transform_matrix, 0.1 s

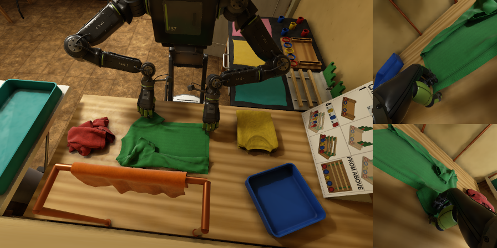R 369 -137 15, 1 0 -100, 100 -7 1, 22, tips 16 30 123, 21 67 125, 4 68 125, -13 65 121, -28 67 109. L 417 144 15, 1 0 -100, -100 0 -1, 27, tips 15 -27 124, 21 -69 125, 4 -69 124, -12 -66 122, -28 -68 109. Base. Camera 900 92 812, -51 -5 -86, -10 100 0
right matrix: 0.072 0.997 0.008 0.369 0.997 -0.072 -0.002 -0.137 -0.001 0.008 -1.000 0.015; gripper: 0.022; thumb: 0.016 0.030 0.123; index: 0.021 0.067 0.125; middle: 0.004 0.068 0.125; ring: -0.013 0.065 0.121; little: -0.028 0.067 0.109
left matrix: 0.001 -1.000 0.009 0.417 -1.000 -0.001 -0.005 0.144 0.005 -0.009 -1.000 0.015; gripper: 0.027; thumb: 0.015 -0.027 0.124; index: 0.021 -0.069 0.125; middle: 0.004 -0.069 0.124; ring: -0.012 -0.066 0.122; little: -0.028 -0.068 0.109
base: 0.000 0.000 0.000

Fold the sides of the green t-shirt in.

right matrix: 0.072 0.997 -0.001 0.368 0.997 -0.072 -0.003 -0.137 -0.003 -0.001 -1.000 0.012; gripper: 0.007; thumb: 0.017 0.042 0.120; index: 0.021 0.059 0.123; middle: 0.004 0.064 0.124; ring: -0.013 0.064 0.121; little: -0.027 0.066 0.109
left matrix: 0.001 -1.000 0.000 0.416 -1.000 -0.001 -0.003 0.144 0.003 0.000 -1.000 0.011; gripper: 0.023; thumb: 0.015 -0.030 0.124; index: 0.021 -0.067 0.125; middle: 0.004 -0.067 0.125; ring: -0.013 -0.066 0.122
